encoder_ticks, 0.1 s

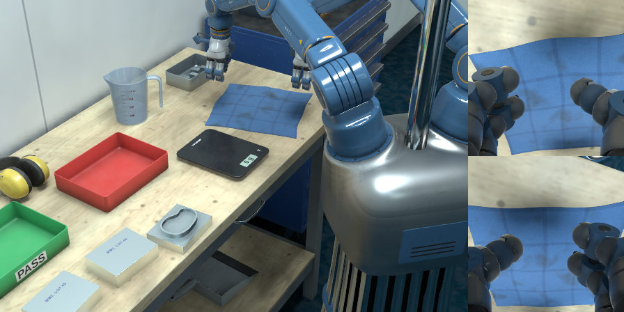R joints -19 67 15 74 -39 56 -95, 511 105 125, 0 0 -100, -85 53 0, 39, tips 0 -31 115, 15 31 117, -15 31 117. L joints 2 67 -35 50 13 62 127, 623 343 124, 1 3 -100, 84 -53 0, 40, tips 0 32 115, 15 -31 117, -15 -31 117. Torso joints 329. Camera -1267 688 1093, 81 -17 -56, -21 -98 -1
1829,2816,2219,2887,1604,2689,971,39,0,-31,115,15,31,117,-15,31,117,2065,2805,1646,2614,2197,2751,3489,40,0,32,115,15,-31,117,-15,-31,117,329

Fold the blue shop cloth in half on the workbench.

1832,2836,2224,2869,1595,2691,938,44,0,-34,115,15,32,117,-15,32,117,2082,2856,1641,2521,2206,2788,3541,44,0,34,116,15,-33,117,-15,-33,117,329
